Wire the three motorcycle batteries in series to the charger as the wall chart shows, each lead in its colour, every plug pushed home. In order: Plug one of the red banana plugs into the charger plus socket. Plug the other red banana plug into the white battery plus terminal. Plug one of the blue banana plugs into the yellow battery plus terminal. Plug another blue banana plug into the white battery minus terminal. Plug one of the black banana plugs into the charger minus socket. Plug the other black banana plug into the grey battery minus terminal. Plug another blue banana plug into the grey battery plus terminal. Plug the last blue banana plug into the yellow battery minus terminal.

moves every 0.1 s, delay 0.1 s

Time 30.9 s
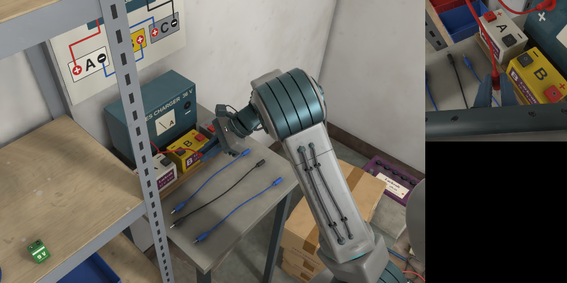C546 R488700425427567486472489595012e530601365

R482492486495506514500
R481492486495506514500
R481493485495505513500
R481493486494505513500
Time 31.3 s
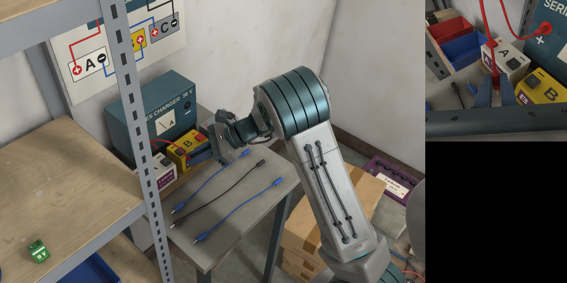C546 R479696419414549489482491598012e532600365

R479494488494506513500
R478495490495506513500
R479496492496505511500
R483497494497504509500
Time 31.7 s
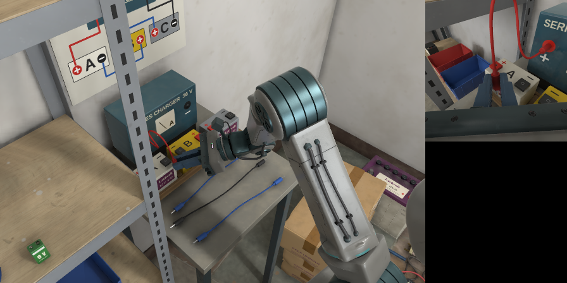C546 R471694415406533493491495599012e531602366

R487498496498502506500e491505501
R493499498498501503500
hold
hold
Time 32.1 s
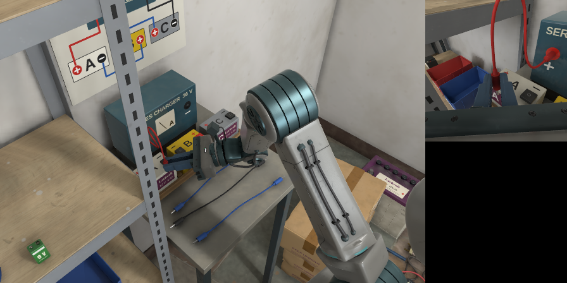C546 R466693413404526495494498600012e528603367

hold
hold
R496500500500500501500
R491500500500500502500
R486500500500501502500
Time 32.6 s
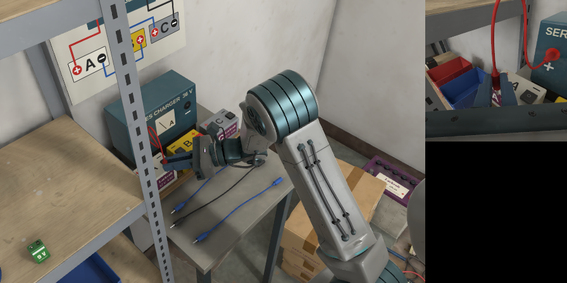C546 R464693414403525495494498600012e527604367

R483500500499501503500
R480499500499501504500
R478500500499501504500
R479502499499502503500
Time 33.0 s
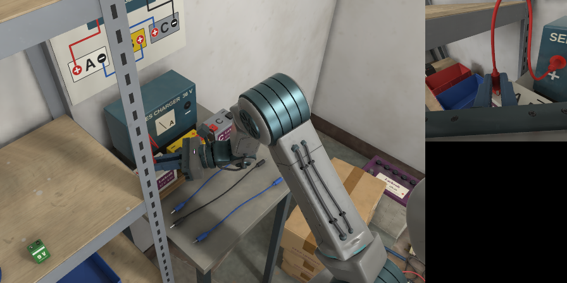C546 R457693414402520496495499600012e525606368

R482503499499501503500
R487504500
R493505501
R497503500
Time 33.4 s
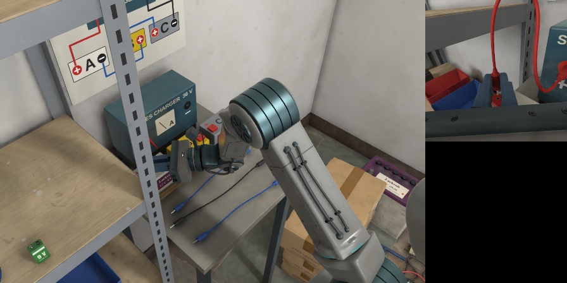C546 R450695414402517497497500600012e521609369

R499501499500501500500
hold
hold
R501501501
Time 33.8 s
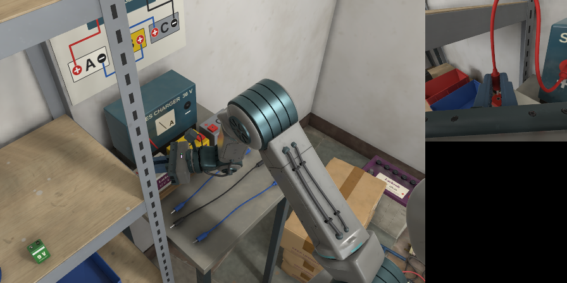C546 R450695414401517498497500600012e520610369

R501503501
R501504500
R500504500
R500504500
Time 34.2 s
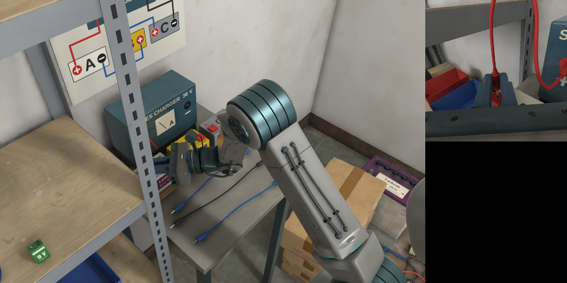C546 R450697414402517498497500600012e520610370

R500504500
R500504500
R500503500
R500503500
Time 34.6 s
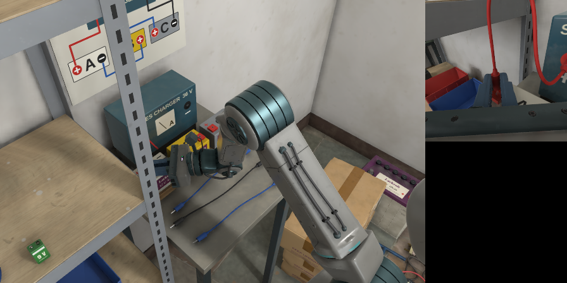C546 R450698414401517498497500600012e519611370

R501505500
R501505500
R501505500
R501505500
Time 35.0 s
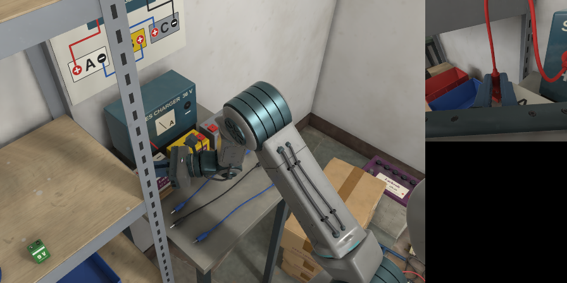C546 R450699414401516498497499600012e519613371

R501505500
R501505500
R501506500
R501507500
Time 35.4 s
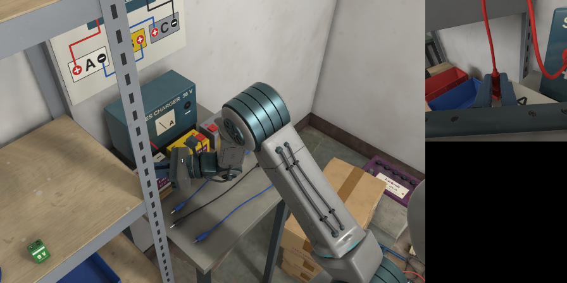C546 R450700414401516498497499600012e518614372

R501508500
R501508500
hold
hold
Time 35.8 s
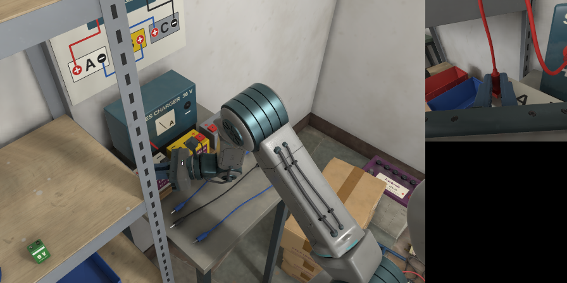C546 R450702414401516498497499600012e518615373

R501505500
hold
R501506500
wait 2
R501505500
R501504500
R501503500
R501501500
R501500501
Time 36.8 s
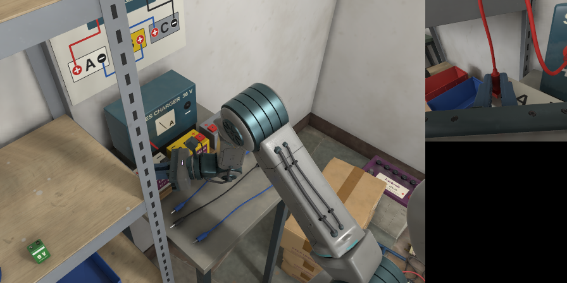C546 R449702414401516498497499600012e518614373

R501499501
hold
R501499501500500500500
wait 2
R501499500500500500514
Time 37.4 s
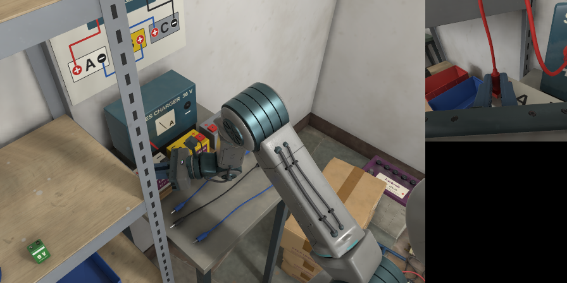C546 R449702414401517497497500600012e518614372

R501499500500500500512
hold
hold
R500500500
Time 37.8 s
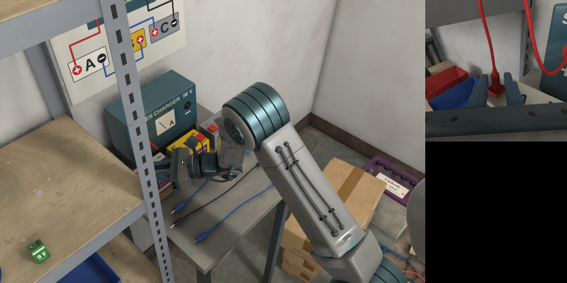C546 R450701414401517497497500600024e518614372

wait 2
R507498500e500499498
R516497501
R524497503501499497500
R528498506503498494500
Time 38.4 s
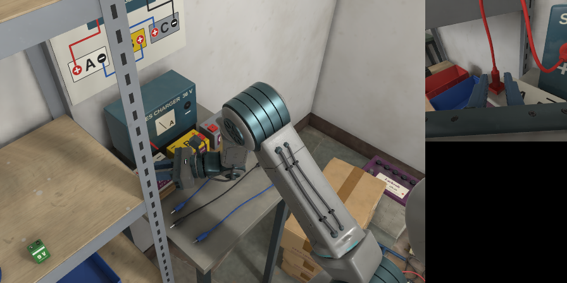C546 R454701414402518497497500600024e520612372

R529500508504496491500
R527501509505495488500
R525503510506494486500
R524503511507494485500
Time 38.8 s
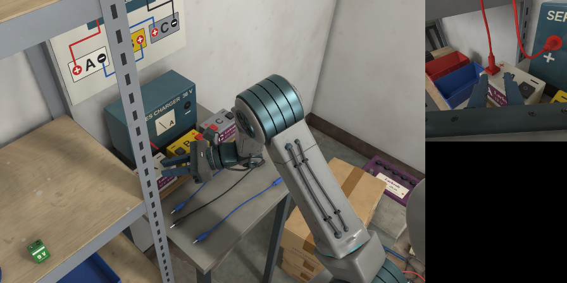C546 R467701417406533493491494599024e525607371

R524503513507494484500e503493492
R524503513507493484500
R524503512507493484500
R524503513507494484500
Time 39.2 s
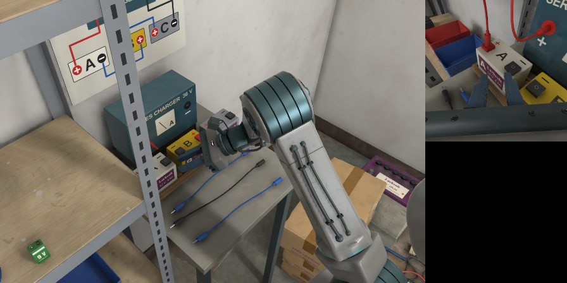C546 R477703422417555488479488597024e527604368

R525503513507494484500
R525503513507494484500
R525503514507494484500
R525503514507494485500
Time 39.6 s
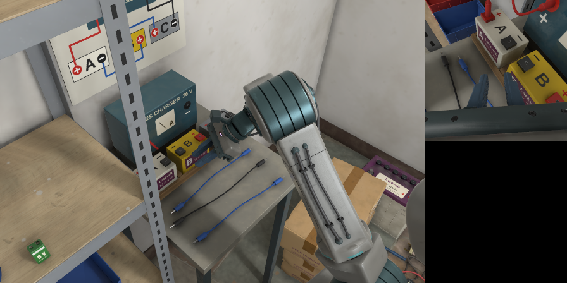C546 R489704428434574488467485593024e527603365

R525505515507494485500
R524507516507494484500e489506498
R522508516507494484500
R521509517507494484500
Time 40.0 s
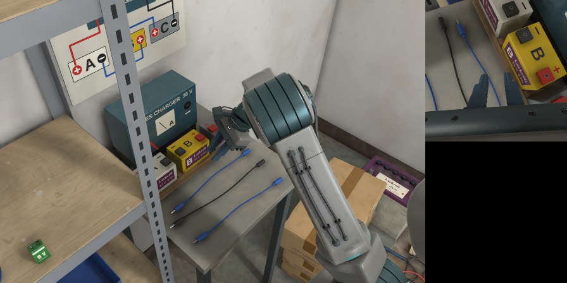C546 R499706433451587490456485589024e525604365

R522510518507494484500
R521511519507494484500
R521512519507494484500
R521512519507494484500
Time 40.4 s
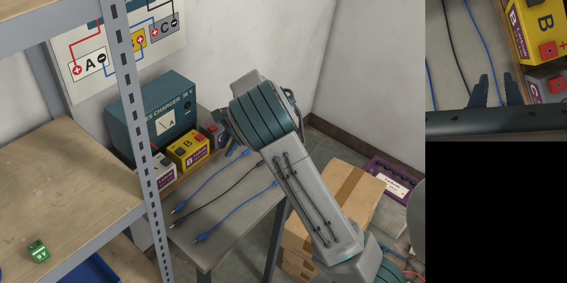C546 R510711442477597497444490582024e518610366

R521511519507493484500
R521511519507494484500e481519502
R519512518507494485500
R516512517506495487500
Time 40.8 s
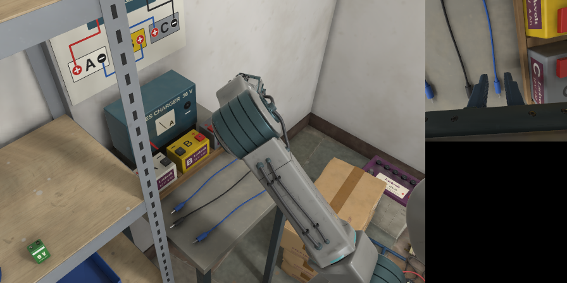C546 R518715449498600504436496576024e512615367

R513510513505496490500
R510509508503497492500
R505506503
hold
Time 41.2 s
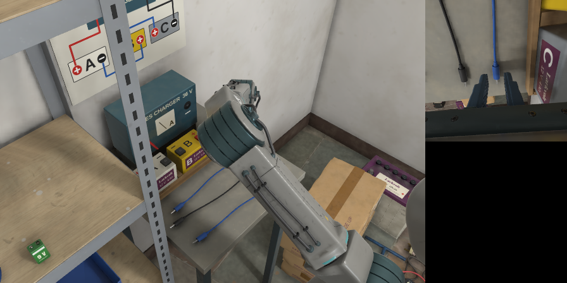C546 R524720455513599511431502572024e507621368

R501500500501500500500
hold
hold
R500502501
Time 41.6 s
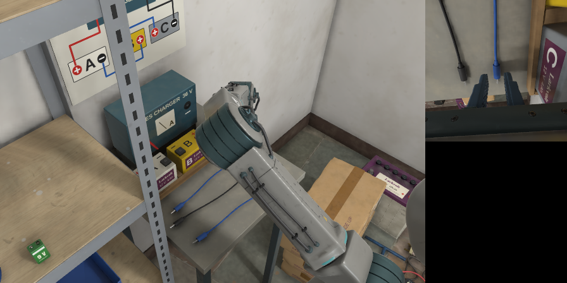C546 R525721455515598512430502572024e507622368

R500506501
R501510501500501500500
R501511502500502500500
R501512502
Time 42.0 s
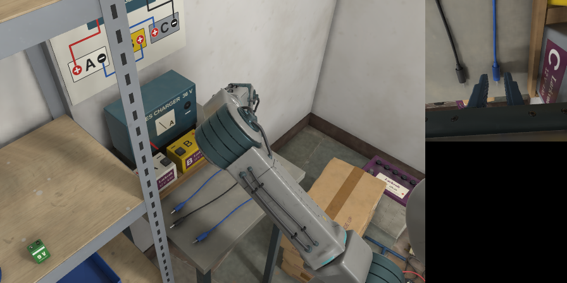C546 R525723455515598512431502572024e506623369

R501512502500501500500
R501510501500501500500
R501506501500501500500
R500503500
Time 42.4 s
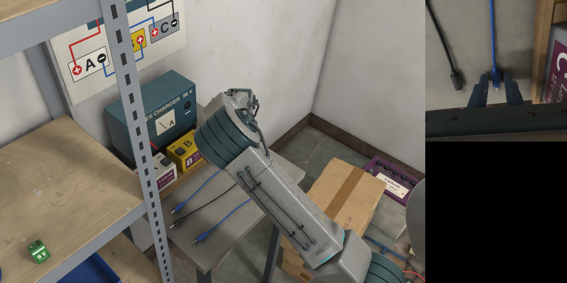C546 R525728456515598511432502573024e506626372

R500501500
hold
hold
R500500500500500500476
hold
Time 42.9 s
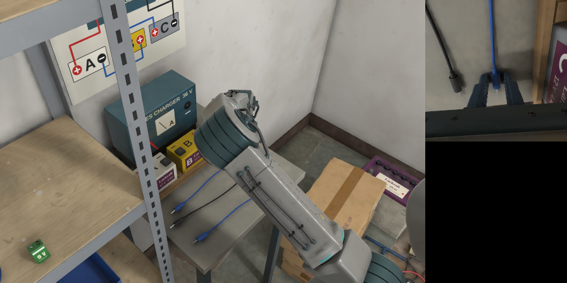C546 R526729456515598511433502574024e506626372

hold
hold
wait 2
R500495500
R500490500
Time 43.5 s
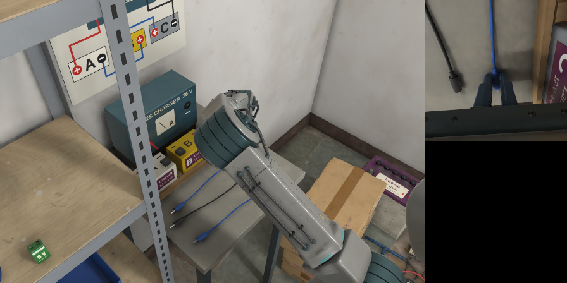C546 R526729456515598511433502574012e506626372

R500485499499501501500
R499482499499501503500
R499481499498502505500
R498483498497503508500e511489502
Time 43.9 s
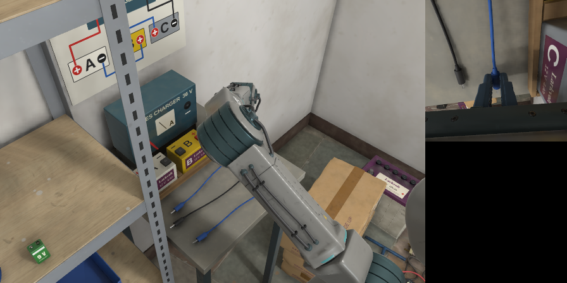C546 R525722456512599510433501575012e507623371

R497486497495504510500
R496489496494505512500
R496490497494505513500
R495490498495505514500
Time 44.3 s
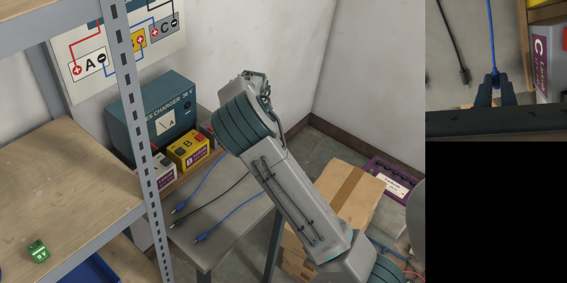C546 R523716454495600502440495580012e515617373

R495490497495505514500
R495490496494505514500
R496490497494505514500
R495490497494505513500
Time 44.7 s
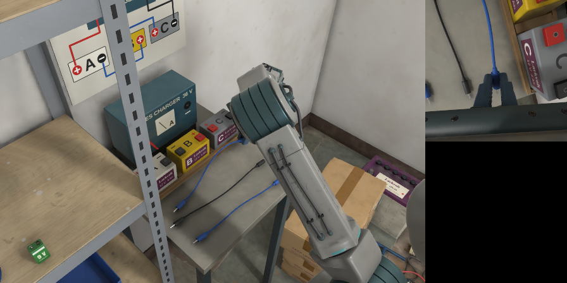C546 R521712453476597496446490584012e522614376

R495489497494505513500
R495489497494505514500
R495489497494505514500
R494490498494505514500
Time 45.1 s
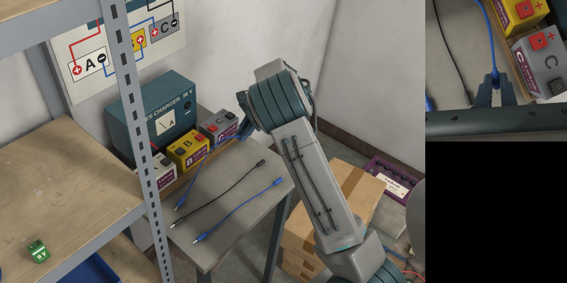C546 R519707452457590491456487589012e529611379

R492492498494505513500
R491492498494505513500
R490492498495505514500e507501507
R489492498495505514500
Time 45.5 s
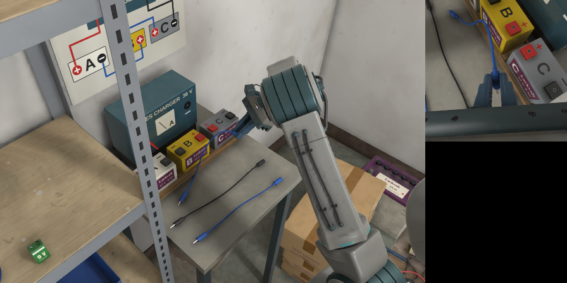C546 R515703451439578488465487593012e535611382

R490493499494505513500
R490493499494505513500
R490492499494506514500
R490492499494505514500
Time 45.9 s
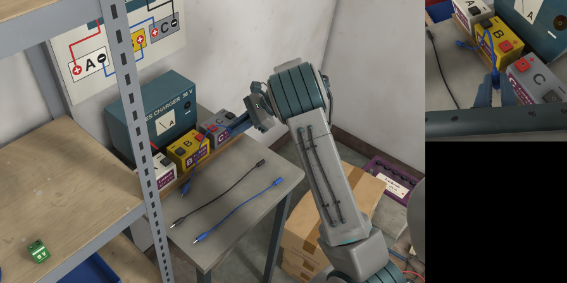C546 R509699450422561488477488597012e539612386

R491492499494505514500
R490492500495505513500
R490491499495505513500
R489492499494505513500
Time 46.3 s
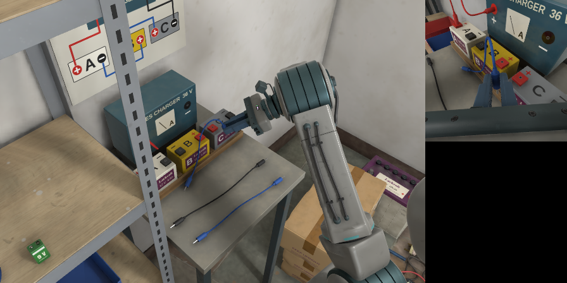C546 R505696450412546490485491598012e542613388

R487494500495505513500
R484495501495504512500
R480497502496504510500
R477499502496503508500e492508503
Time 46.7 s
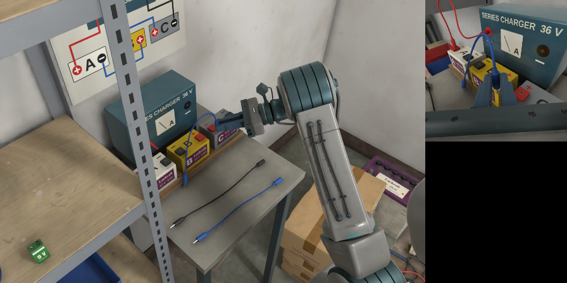C546 R498693451404526494493497600012e543615391

R477501502497503507500
R478503502498502506500
R484505502499502503500
R490506501499501501500
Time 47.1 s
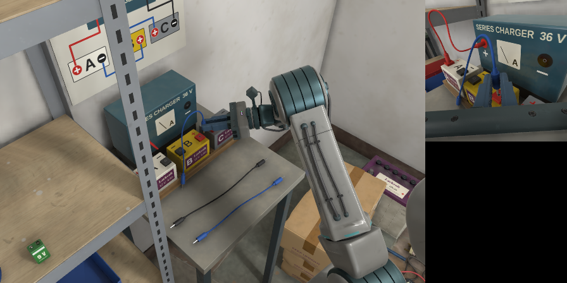C546 R489695452402518497497500600012e540619392

R495504500
hold
hold
hold
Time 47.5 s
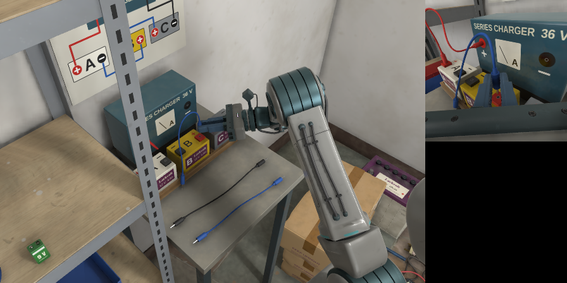C546 R487696452402518497497501600012e539620393

hold
hold
hold
hold
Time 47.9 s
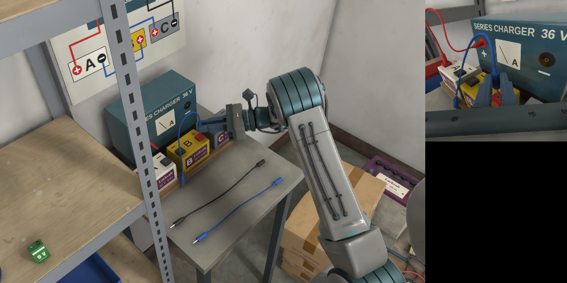C546 R488696452402518497497501600012e539620393

hold
R499501500500500501500
R499503499
R499505499501500501500
